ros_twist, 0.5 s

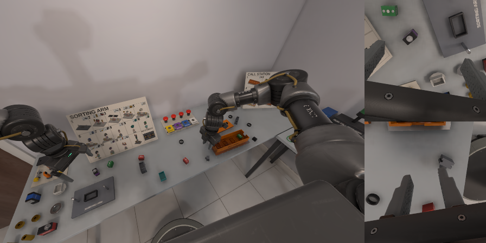R 481 -284 848, 1 0 -100, -95 -30 0, 37. L 501 341 920, 0 0 -100, -89 46 0, 110. Base. Camera 128 -24 1456, 67 -21 -71, -29 -96 0

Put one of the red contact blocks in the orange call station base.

right_twist: {linear: {x: -0.030, y: 0.217, z: -0.012}, angular: {x: -0.02, y: -0.01, z: 0.19}}
right_gripper: {position: 0.037}
left_twist: {linear: {x: 0.000, y: 0.000, z: 0.000}, angular: {x: 0.00, y: 0.00, z: 0.00}}
left_gripper: {position: 0.110}
cmd_vel: {linear: {x: 0.000, y: 0.000}, angular: {z: 0.000}}
